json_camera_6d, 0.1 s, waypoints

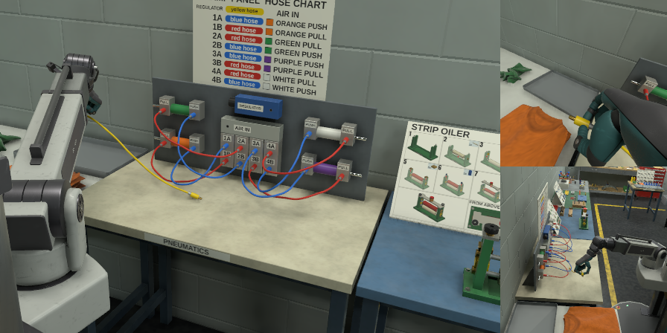R -542 -154 1600, -45 80 39, 27 -29 92, 0, tips 17 37 104, 19 59 103, 7 32 70, -8 29 64, -17 31 56. Base. Camera 719, 4 -92 -38
{"arm": {"position": [-0.542, -0.154, 1.600], "rotation": [-0.849, -0.520, 0.088, 0.273, -0.289, 0.918], "gripper": 0.000, "thumb": [0.017, 0.037, 0.104], "index": [0.019, 0.059, 0.103], "middle": [0.007, 0.032, 0.070], "ring": [-0.008, 0.029, 0.064], "little": [-0.017, 0.031, 0.056]}, "base": [0.000, 0.000, 0.000]}

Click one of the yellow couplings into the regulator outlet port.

{"arm": {"position": [-0.561, -0.260, 1.574], "rotation": [-0.780, -0.580, 0.238, 0.449, -0.252, 0.857], "gripper": 0.000, "thumb": [0.021, 0.062, 0.083], "index": [0.025, 0.035, 0.081], "middle": [0.007, 0.032, 0.069], "ring": [-0.008, 0.028, 0.063], "little": [-0.016, 0.031, 0.056]}, "base": [0.000, 0.000, 0.000]}
